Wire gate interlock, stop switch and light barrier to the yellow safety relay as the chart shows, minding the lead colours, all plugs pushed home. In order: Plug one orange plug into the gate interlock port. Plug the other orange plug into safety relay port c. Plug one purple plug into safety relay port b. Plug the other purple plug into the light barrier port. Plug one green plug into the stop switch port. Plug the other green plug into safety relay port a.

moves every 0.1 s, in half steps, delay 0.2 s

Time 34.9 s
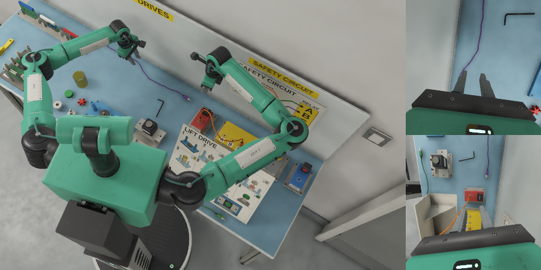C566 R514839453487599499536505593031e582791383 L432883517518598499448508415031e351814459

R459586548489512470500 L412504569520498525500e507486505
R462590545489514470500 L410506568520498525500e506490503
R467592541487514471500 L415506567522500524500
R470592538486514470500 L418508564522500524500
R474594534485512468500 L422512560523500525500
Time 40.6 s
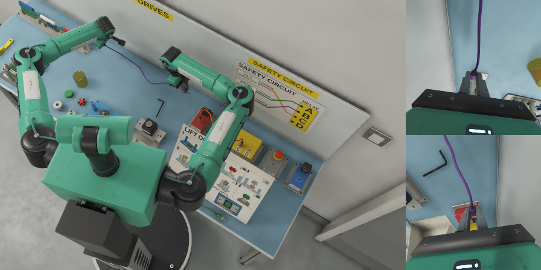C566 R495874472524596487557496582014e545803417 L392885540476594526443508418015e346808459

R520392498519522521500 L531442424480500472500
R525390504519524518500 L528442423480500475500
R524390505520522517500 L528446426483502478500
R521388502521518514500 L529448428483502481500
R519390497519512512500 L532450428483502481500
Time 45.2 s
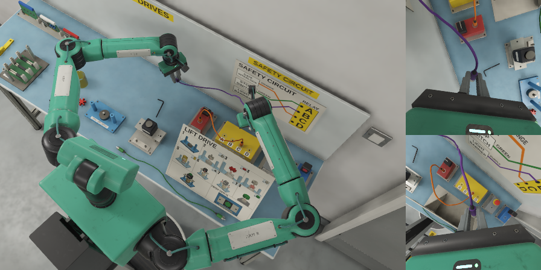C566 R557825405504597523596490526014e582784306 L486860474514598487415506448015e385802466

R575562475526494511500 L595502447484494479500
R576562474525496510500 L598504444485496481500
R576562474522498510500 L599502445487498482500
R573560474522502510500 L595504444485500484500
R572558472521504508500 L593504442484502485500e579524485
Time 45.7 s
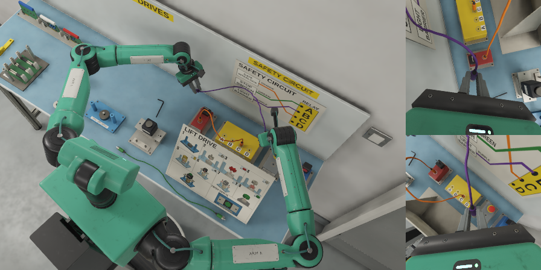C566 R576841399494590542595493529014e585798285 L510862461532592475419513443015e397809465

R572556470521506508500 L592506441484502488500
R574554465518510508500 L591510439484504488500
R574556460518512508500 L585512436482506489500
R573554455520514507500 L572516437479506489500
R573552450520516507500e488522457 L561520436476506492500
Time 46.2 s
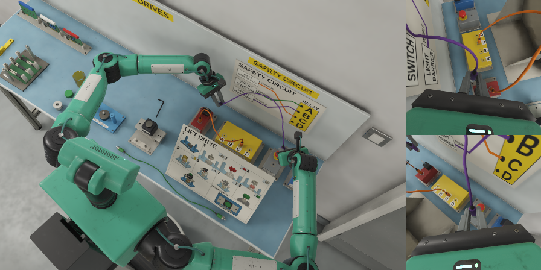C566 R596857391490581558597496523014e583808269 L535864446541583461419513443015e417816461

R569550445518518505500 L544528436475508493500
R566546445520518504500 L531534436473510494500
R556544452518518502500 L518540443473510494500
R544542462515518502500 L510540448475510496500
R529540479513518502500 L505540458483506499500
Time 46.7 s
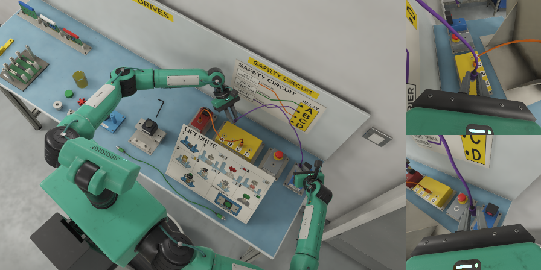C566 R616871378495568573600499508014e579814256 L549872429542569441416505447015e432827452

R519536494511514501500 L502538466492502500500
R508528503508510500500 L503530476
R500520508 L502522485
R497510506 L500512492
hold
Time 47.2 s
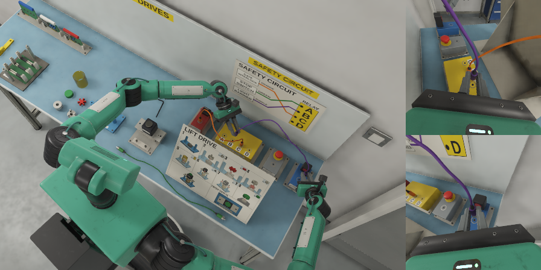C566 R622881375504560580600500495014e576820252 L551882419540562432414500450015e436836445

hold
hold
hold
hold
R496496504 L494498503
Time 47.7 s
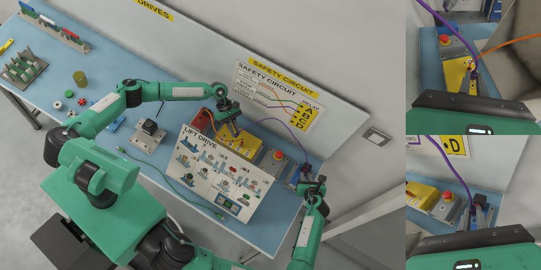C566 R622882375504560580600500495014e576821253 L551883419540562432414500450015e437836444

hold
R494496503
hold
L497498500
R497498500501500499500
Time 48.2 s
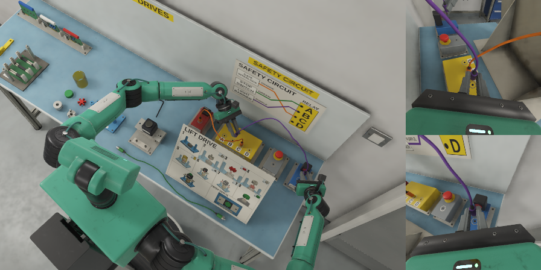C566 R622882376504560580600500495014e576821254 L551883419540562432414500450015e436836445

R494508497507500499500 L493510501496502498500
R492520494516500499500 L490522501490502495500
R489528491520500498500 L487530501488500492500
R490530492520502498500 L487532498488500492500
R493524493514502498500 L490528498
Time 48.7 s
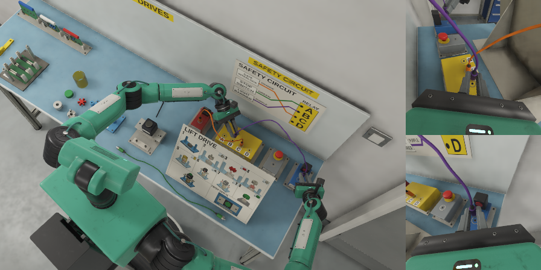C566 R621885375504554584600500495014e574825252 L550886419541558429413500450015e436839443

R496518496 L494522500
R497510500 L497514500
R497508503 L497516500
R496510498499500501500 L496516501500500500500
R496512498 L496516501
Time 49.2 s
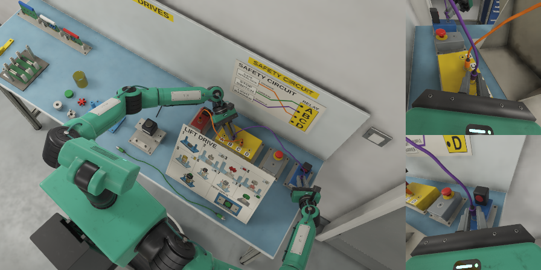C566 R621890374505547588600499495014e570834251 L549892419542553426413500450015e436843440

R496514498
R496514498 L497516500
R496516498 L497518500
R496518498
L497514500
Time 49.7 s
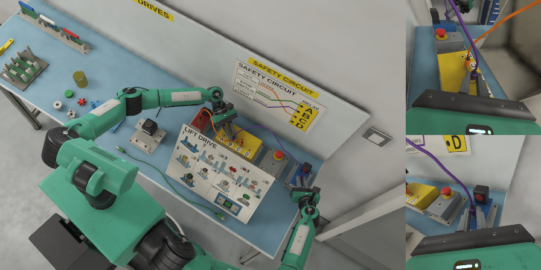C566 R621891374505546589600499494014e569836252 L548893419542552426413500450015e437844439

R496516498 L496514501
R496512498 L496516501
R496514498 L496518501
R496518498
hold
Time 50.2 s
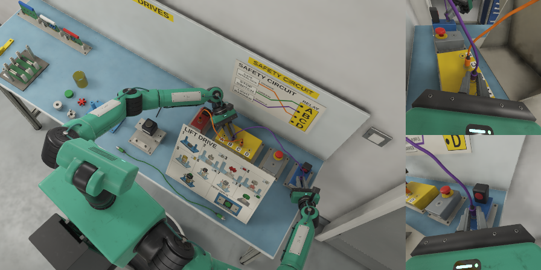C566 R621892374505546589600499494014e569836252 L548894419542552426413500451015e437845439

L497520500
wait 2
R496512498 L497510500
R496504498 L497504500
R496500498 L496498501
R496498498 L496496501
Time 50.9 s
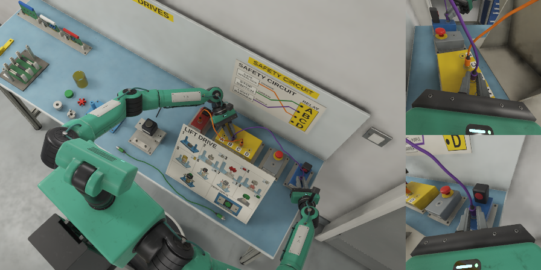C566 R621892374505546589600499494014e569837252 L548894419543552426413500450015e437845439

R496496498 L496494501
hold
hold
hold
L496496498
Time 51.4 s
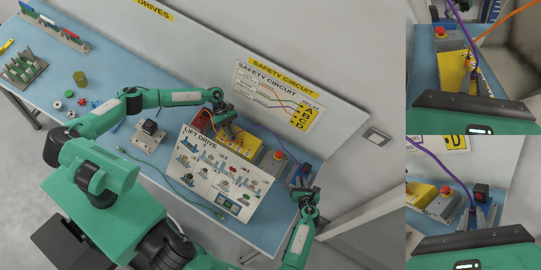C566 R621892374505547588600500494014e569835252 L549894419542553426413499451015e436844440

hold
hold
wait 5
R496496498500500500516 L496496498500500500516
hold
hold
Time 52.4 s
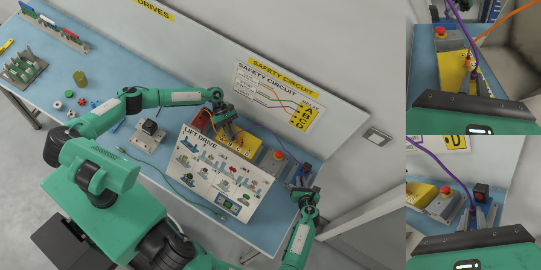C566 R621892374505547588600500494014e569835251 L549894419542553427413500450015e436844440

hold
hold
R495492488 L494488511
R490478466 L486468526
R480464445497498500500 L483440535504500502500
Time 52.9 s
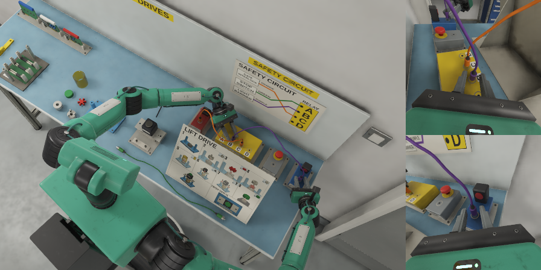C566 R620892374505547588600500494030e569835251 L548894419542554427413500450031e436844440

R466456436493498498500 L484416533511500503500
R458456438482496498500 L490408528520502507500
R459462448470494497500 L495414521529502511500
R458466457465492497500 L496418517533502513500
R455468460463490498500 L495418513536502513500
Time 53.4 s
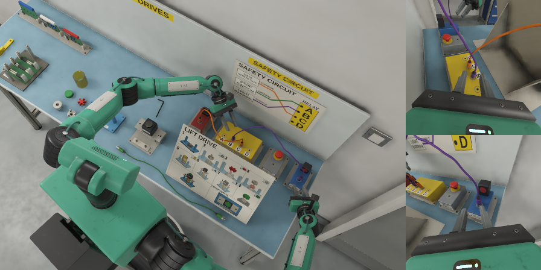C566 R614884361504553585600499496030e569822238 L546878426540560431413501451031e432835448

R451468458462490500500 L490418507536500513500
R448468458460490498500 L487414504535498512500
R447468459462488497500 L480418502535498512500
R446468465463488498500 L473424503536496513500
R448470466463488498500 L463434504536496513500
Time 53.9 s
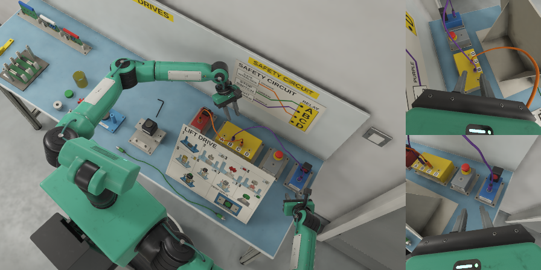C566 R603877349500578563600497504030e570806232 L545857429531583454412506452031e434814455

R446470468463486498500 L452440503533494513500
R445470469463484498500 L436450501533492513500
R448472472463484498500 L419464500535490514500
R449474476465484497500 L404480501533490516500
R450478478468482497500 L392494503530488516500
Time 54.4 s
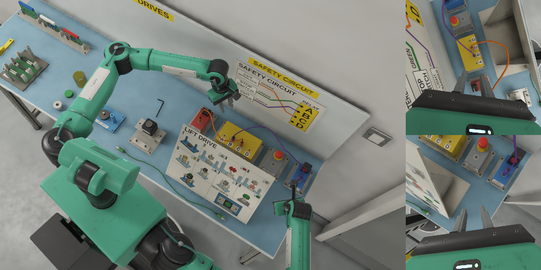C566 R589869340496594534599498517030e571802232 L534840430522596485414512451031e431795459

R454482482470482497500 L385506502528488515500
R460486485473484497500 L384514500523486517500
R461490487476484497500 L385524499520486517500e453484510
R462494488479484498500 L387530497520486517500
R462498491483484496500 L387534495519486518500
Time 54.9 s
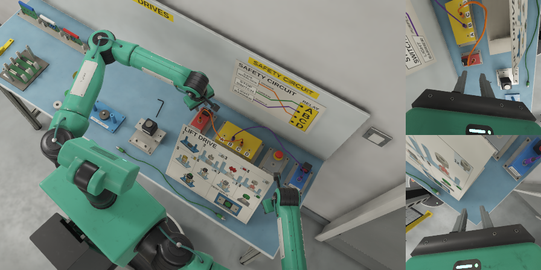C566 R578864334497600506595501531030e574803238 L507839431509599513418515445031e418786464

R462500491485486495500 L388538493516486518500
R459504491486486494500 L388542493513484518500
R459506494486486494500 L389546490513484518500
R455510495488484492500 L393548486512484519500e482498501
R452514495490484492500 L395552482512484522500e490486501
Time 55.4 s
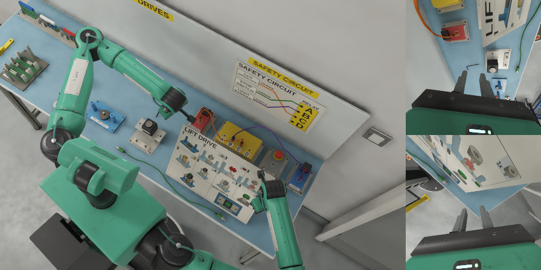C566 R569864332501600490590503543030e577806244 L478848430492595530424514437031e406785466

R448518493492484491500e508514533 L399552478512482522500e507480499
R445524493491484490500 L401556474510482523500e514500498
R441528497494482487500 L405556470510482526500e524518500
R434536495495480486500 L407564469509480527500e537524496
R432540497497480484500 L412564466509480527500
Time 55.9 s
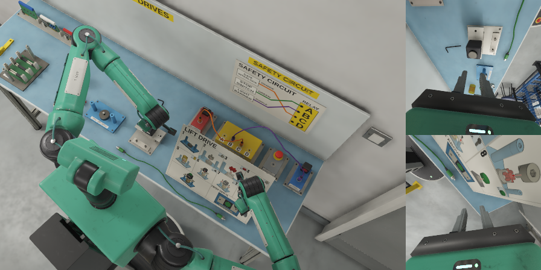C566 R556869330511598482583501556030e579809252 L451861426471588538432509427031e404784466

R428546498497480481500 L417566462507484526500
R429554499497480479500e496556573 L425572460505490517500e526564496
R431560501500478476500e496544590 L432576461
R446558503501478475500e498526596 L449570468
R462552505503482476500e496520590 L464560476
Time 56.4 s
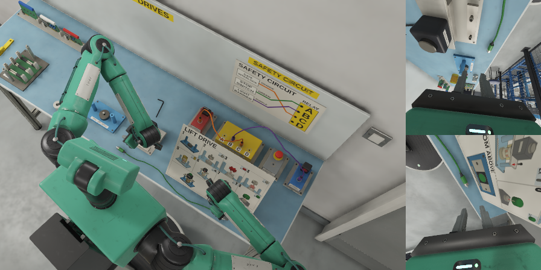C566 R539881330530594482571491570030e579822268 L429879417447575538442501418031e412796465

R479540503502486479500e494514570 L481546485
R490532504502490485500e493508549 L492534491e492536497
R496520501500494492500e496502528 L497520494e489528499
R497506500500498497500
L499500499
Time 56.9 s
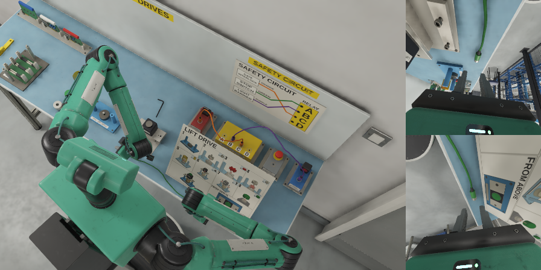C566 R530894331551585489556477580030e578827288 L421894411446575538442500418031e413809463

hold
hold
hold
R499500499 L499498499500498500500
R501502499 L501500499
hold
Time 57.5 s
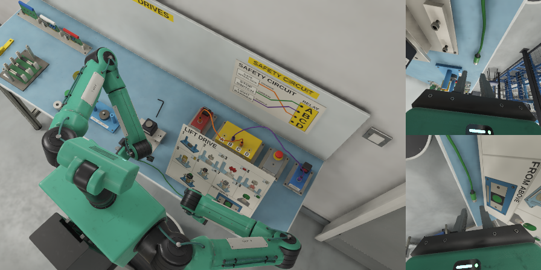C566 R530895332552585490555476580030e578827289 L420895411446575538443500418031e412811463

hold
hold
R503510503493500507500e504484513 L494512497
R508524509485500511500e507474526 L493528495
R509528513482502513500e504480526 L494536497
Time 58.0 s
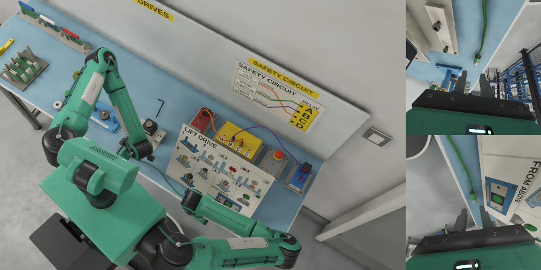C566 R530895331552585489555477580030e578827289 L421896411446575538443500418031e412811463

R508528512482502513500 L494534497500498500500
R505528506488500508500 L496532496
R501530501 L497532497
R499524499 L499526499
R497516500 L499516499
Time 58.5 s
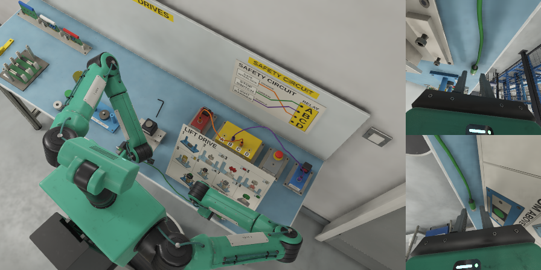C566 R533903334543587477557493582030e578824294 L420905411445575537444500417031e413817462

L499506499
R499502499
L499500499499500499500
R499498499500500500470 L499500499499500499469
R499498499
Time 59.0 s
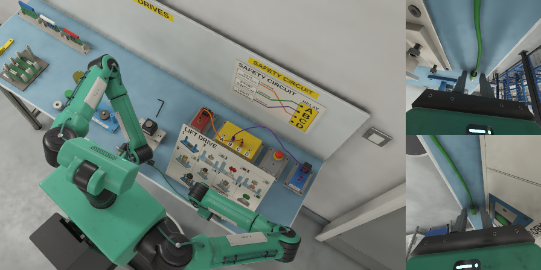C566 R533907334543587477557493582030e578826294 L420908410445575537444500417031e413819461

hold
hold
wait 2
R499490499 L500492500
R499474499 L499476501
R499456501 L500454503499500499500
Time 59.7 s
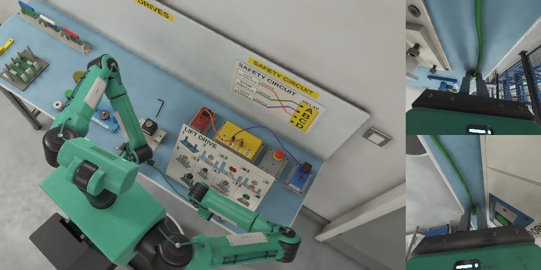C566 R533907334543587477557493582015e578826294 L420908410446576536444500417015e413819461

R500440506 L501436504494500497500
R501426507503504506500 L507420507486498494500
R504418510508510515500 L511410512476496489500
R506412513513514523500 L518402514470494484500e403404518
R509410516517516528500 L523398514470494482500
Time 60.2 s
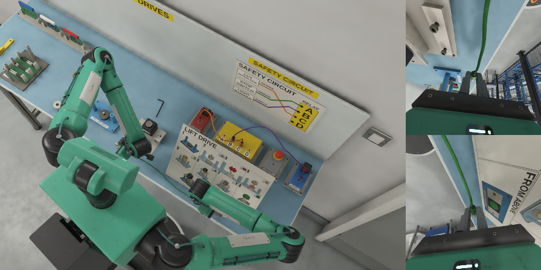C566 R533894335542588478558493581015e580820293 L421895412448579532444497417014e407809464

R515410516517518528500 L532398514471494483500
R518410516517518528500 L539400516471496483500
R523414517517518528500 L547404516474496483500
R529416517517516525500e498450429 L557406516475494482500e458454489
R533420516516516523500 L567412515475494482500e479460492
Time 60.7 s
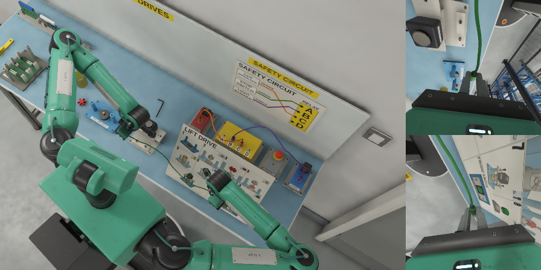C566 R536871340517598487570497571015e584806274 L428869416460592507447483417014e381788466

R536424513515516522500 L577418514477496483500
R540428512515514522500 L586426511478496482500
R546436509515514519500 L593434510481496482500
R551442508513514518500 L599442508481496482500
R551450505512512516500 L605450505482496484500
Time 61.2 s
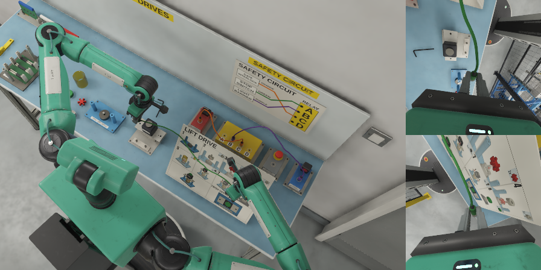C566 R545850344494600501580504560015e582796257 L447846420476596485447474420014e376778464

R552456507513510515500 L607458505485496484500e562488506
R554460505514510512500 L609466504487496482500e568492503
R557466503514510512500 L612470504487496482500e569498502
R555470504514508512500 L612478501488498484500
R556474506512508511500 L613482503490498483500
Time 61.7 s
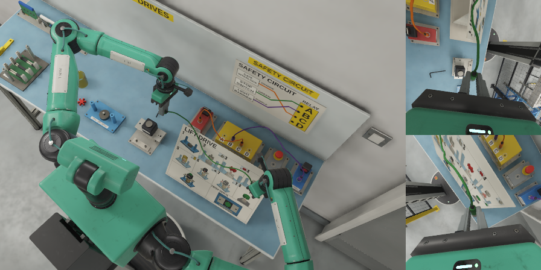C566 R559837346480597514585510552015e578793246 L476833422491595470445470422014e391775466

R556480506511508509500 L613488503491498481500
R556484506511508509500 L613492503491498481500
R555490507514508509500 L612498501491500481500
R555496510514508509500 L615504501491500481500e582520483
R555500513514508506500 L615512501491502481500
